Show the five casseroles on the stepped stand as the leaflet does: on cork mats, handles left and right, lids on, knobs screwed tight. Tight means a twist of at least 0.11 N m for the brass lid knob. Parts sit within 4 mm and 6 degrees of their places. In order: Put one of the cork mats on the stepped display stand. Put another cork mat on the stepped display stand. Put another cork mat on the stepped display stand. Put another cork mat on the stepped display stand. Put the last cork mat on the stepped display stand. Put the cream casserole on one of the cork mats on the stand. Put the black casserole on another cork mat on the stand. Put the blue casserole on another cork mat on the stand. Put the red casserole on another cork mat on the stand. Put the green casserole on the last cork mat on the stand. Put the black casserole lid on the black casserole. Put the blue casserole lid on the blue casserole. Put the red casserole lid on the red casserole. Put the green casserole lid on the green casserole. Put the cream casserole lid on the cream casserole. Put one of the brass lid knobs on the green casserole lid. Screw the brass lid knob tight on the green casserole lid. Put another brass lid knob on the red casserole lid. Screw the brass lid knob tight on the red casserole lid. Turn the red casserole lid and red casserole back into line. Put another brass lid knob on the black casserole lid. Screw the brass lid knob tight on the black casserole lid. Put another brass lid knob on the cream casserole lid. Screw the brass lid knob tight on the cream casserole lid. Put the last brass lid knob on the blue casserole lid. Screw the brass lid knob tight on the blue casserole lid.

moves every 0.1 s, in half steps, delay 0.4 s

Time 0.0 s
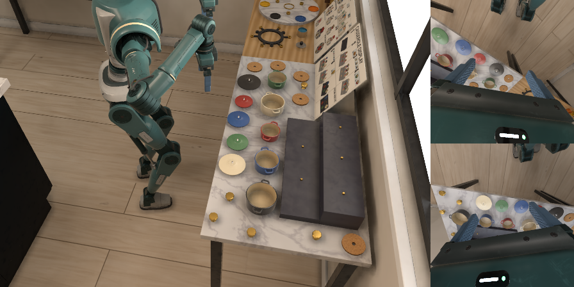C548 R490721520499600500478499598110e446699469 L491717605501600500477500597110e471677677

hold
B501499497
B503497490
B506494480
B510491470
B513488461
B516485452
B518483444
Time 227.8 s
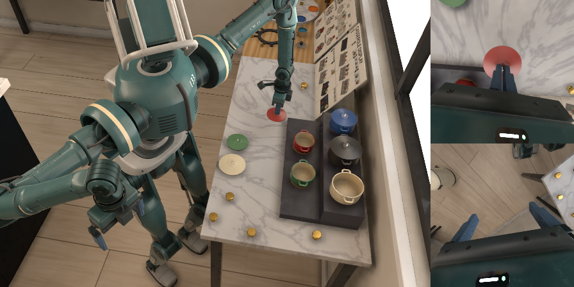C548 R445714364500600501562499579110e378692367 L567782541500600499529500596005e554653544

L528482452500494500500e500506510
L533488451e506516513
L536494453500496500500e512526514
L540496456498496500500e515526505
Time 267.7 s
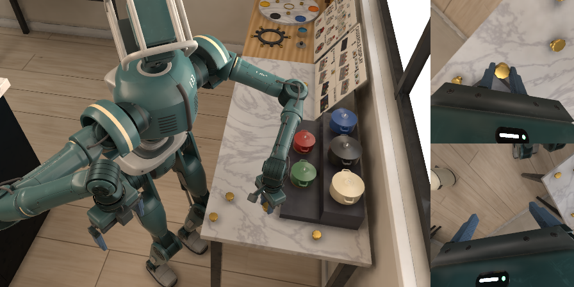C548 R445714364500600501562499579110e378693367 L549783426501600500450501587031e568716498

L548484553500466500500
L548484551500466500500
L548484549500466500500e501482553
L548484549500468500500
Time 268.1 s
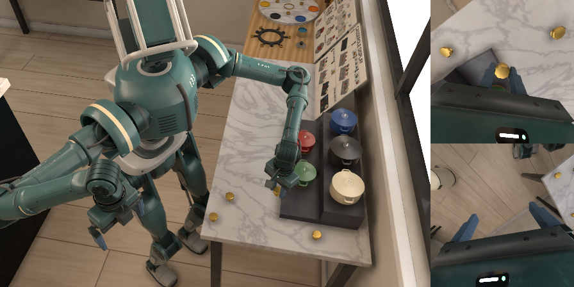C548 R445714364500600501562499579110e378692367 L558777439501600500432500573031e571712512

L547486548502468500500
L545488546502466500500
L545492544500466500500
L544498540500470500500
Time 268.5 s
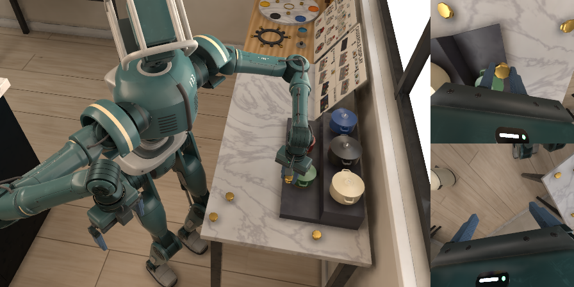C548 R445714364500600501562499579110e378693367 L569773450501600500415501553031e571710525

L539504533500474498500
L527514521500482498500
L516520513500490500500
L507518505500496500500
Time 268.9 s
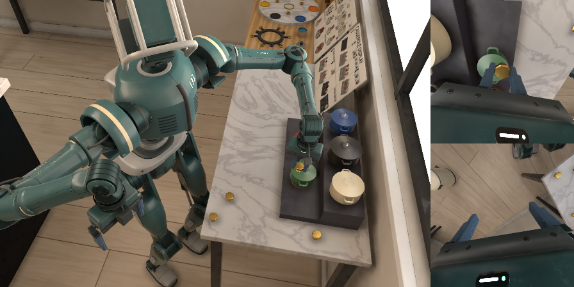C548 R445714364500600501562499579110e378693366 L579771461500600500405500530031e570708535

L502510500
L500504500
L500502500
hold
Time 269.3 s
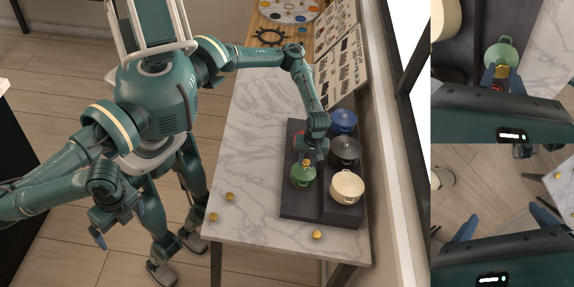C548 R445714364500600501562499579110e378693366 L585774466500600501401500516031e569709539

hold
L500502500
L500504502
L500506502
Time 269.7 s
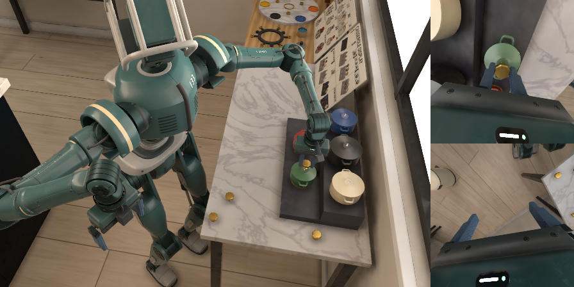C548 R445714364500600501562499579110e378693366 L586775466501600500401501516031e569709539

L500506500
L500506498
L498506500
L498506500
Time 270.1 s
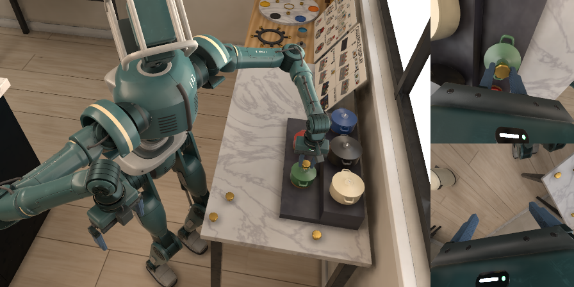C548 R445714364500600501562499579110e378693366 L586776466501600500401501516031e569709539

L500504500
hold
hold
hold
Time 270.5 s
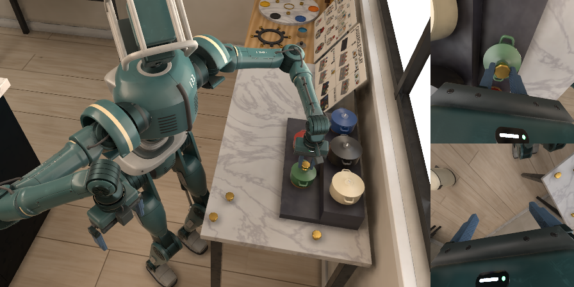C548 R445714364500600501562499579110e378693366 L585778466501600501401501516031e569710539

hold
hold
L500502500
L500504500
L500504502
L500502502
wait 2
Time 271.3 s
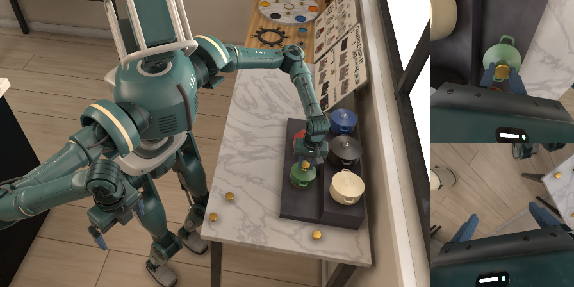C548 R445714364500600501562499579110e378693366 L586778466501600500401501516031e569710538

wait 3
L500502502500542500500e502492498
Re498496502 L498504502502586500500e503490496
L498502502502604500500e500494498
Re498496502 L498502502500606500500e500496498
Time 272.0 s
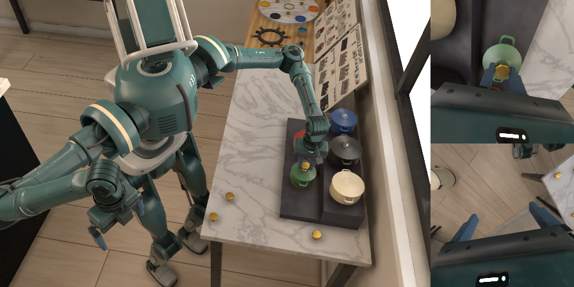C548 R445714364500600501562499579110e378693366 L586779466501600500401501516031e569710539

L500502502500604500500e502496500
Re503506496 L500502500502604500500e500498498
L500502502502602500500e500496498
L500502502500596500500e500496500
